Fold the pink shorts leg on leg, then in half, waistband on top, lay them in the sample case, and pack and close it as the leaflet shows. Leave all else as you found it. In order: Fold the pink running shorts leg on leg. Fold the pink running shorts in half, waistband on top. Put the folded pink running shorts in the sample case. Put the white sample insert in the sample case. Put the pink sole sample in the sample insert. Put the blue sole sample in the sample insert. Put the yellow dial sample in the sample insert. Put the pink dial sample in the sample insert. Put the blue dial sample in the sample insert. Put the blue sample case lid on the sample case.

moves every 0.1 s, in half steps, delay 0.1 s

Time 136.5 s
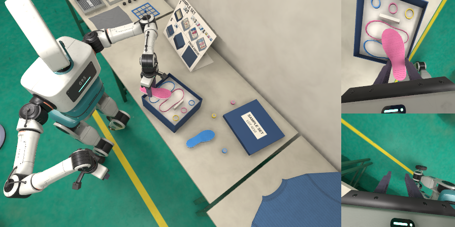C563 R423754297498600497412499548050e355715282 L478756413500600501464501407047e477703487

B530498423
R498500501 B531498422
B531498422
B530498424
B529498428
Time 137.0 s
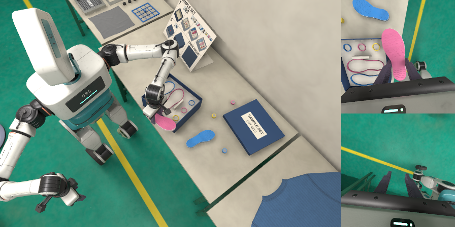C563 R399755276497600498430499571050e329715282 L485756370500600501438501422047e506703441

B527498433
B524498439
B521499446
B518500455
R503500500 L501498502 B514500465
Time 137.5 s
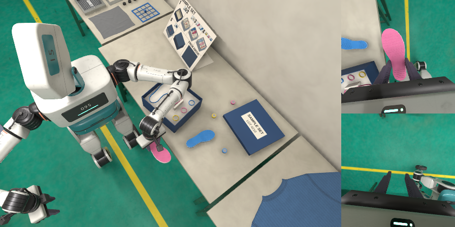C563 R374755264497600499449499586050e308715287 L481756334501600501421501439047e519703398

B510500475
B505500486
R501498502 L500500503 B503500495
B509500500
L503500500500498500500 B520500501
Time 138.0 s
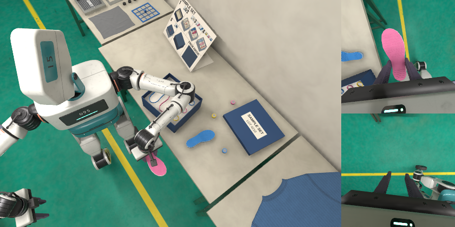C563 R366755262497600499457499590050e302715289 L478756323501600501416501446047e521703384

B531500500
B542500499
B550500499
B557500499
B562500499
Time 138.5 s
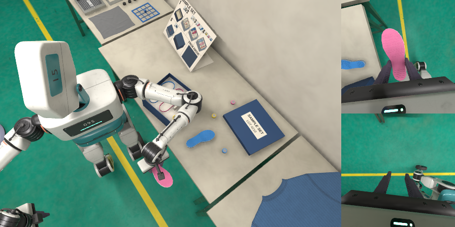C563 R375754246497600499457500590050e310715273 L487756307501600500416501445047e529703368

B565500499
B565500499
B563500499
B560500500
B554500500
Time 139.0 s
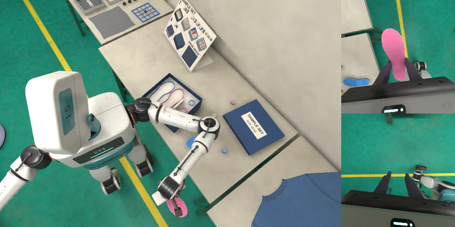C563 R391755215496600499457499590050e326715243 L503756276501600501416501445047e545703336

R500500500 B547500499
B538500499
B527500500
B516500500
hold
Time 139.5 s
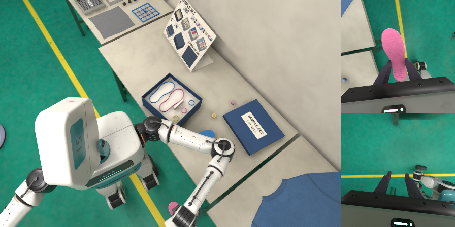C563 R402755193496600499457499590050e337715222 L514756254501600501416501446047e556703315

hold
B500500500
B502500502
B503500507
B504500514
